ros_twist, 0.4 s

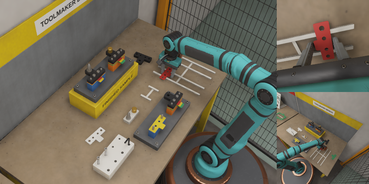R 440 -192 15, 0 0 -100, 99 -14 0, 49. Camera 147 1043 1292, 22 -62 -76, -91 -41 7

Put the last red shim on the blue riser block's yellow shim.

twist: {linear: {x: 0.001, y: -0.001, z: 0.000}, angular: {x: 0.00, y: 0.00, z: 0.00}}
gripper: {position: 0.009}
